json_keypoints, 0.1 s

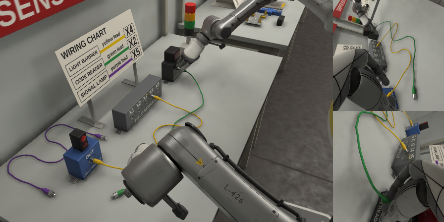R 704 -288 49, 49 -7 -87, 14 99 0, 2, tips 18 38 123, 18 65 124, 7 49 68, -11 47 60. L 570 436 177, 52 2 -86, -5 100 0, 12, tips 16 -31 122, 18 -71 124, 7 -47 80, -11 -43 71. Camera 336 808 731, 29 -72 -62, -93 -38 0
{"right": {"points": [645.2, -279.3, 153.5, 702.4, -298.6, 49.2, 705.5, -276.4, 49.2], "thumb": [17.5, 38.1, 123.4], "index": [18.4, 64.9, 124.0], "middle": [6.9, 48.7, 67.6], "ring": [-10.7, 47.0, 60.1]}, "left": {"points": [507.4, 433.7, 279.5, 568.8, 452.4, 176.8, 570.3, 420.1, 176.9], "thumb": [16.4, -30.5, 122.3], "index": [17.7, -71.1, 123.9], "middle": [6.9, -47.1, 79.8], "ring": [-11.0, -43.3, 71.0]}}

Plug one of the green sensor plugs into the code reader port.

{"right": {"points": [645.9, -280.3, 152.7, 703.1, -300.2, 48.4, 706.3, -277.0, 48.4], "thumb": [17.5, 37.2, 123.4], "index": [18.5, 65.8, 123.9], "middle": [6.9, 48.3, 67.4], "ring": [-10.7, 47.1, 60.1]}, "left": {"points": [522.9, 408.5, 259.2, 580.3, 440.5, 157.6, 588.7, 409.4, 157.6], "thumb": [16.5, -30.4, 122.3], "index": [17.6, -70.8, 123.9], "middle": [6.8, -47.2, 79.1], "ring": [-11.0, -43.3, 70.9]}}
